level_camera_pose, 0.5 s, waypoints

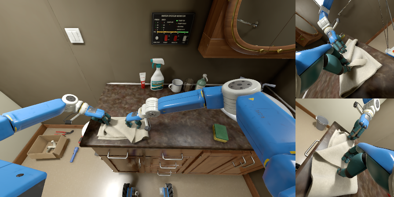R -80 596 347, 0 100 0, -96 0 29, 33, tips 15 23 124, 21 70 126, 4 71 125. L -246 585 363, 31 95 -1, -95 31 4, 0, tips 14 -37 125, 21 -50 126, 2 -49 125. Base. Head 0 46. Camera 1452, 0 72 70, 100 0 0
R480649337500600500404500529033t500500500i500500500m500500500 L439646341531595499405531504000t500500500i500500500m500500500 B500500500 E500500

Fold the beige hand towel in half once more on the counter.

R478649337500600500404500529017t500508500i500490500m500491500 Lt505465483i497525487m503511494
